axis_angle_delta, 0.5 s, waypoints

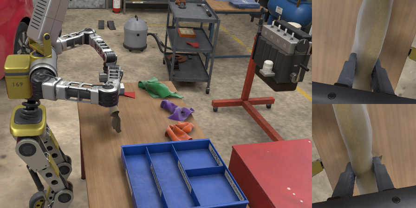R 384 -37 171, -1 14 -99, 100 0 -1, 31. L 384 90 170, 0 -14 -99, -100 1 0, 26. Base. Camera 149 -1706 1130, 24 84 -49, 97 -23 7

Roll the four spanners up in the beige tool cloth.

right position: 4.1 0.0 -4.0; rotation: 0.01 -0.99 -0.12 6.6; gripper: 2.6
left position: 4.1 0.0 -4.0; rotation: 0.06 -0.98 0.16 6.0; gripper: 2.1
base: 0.0 0.0 0.0
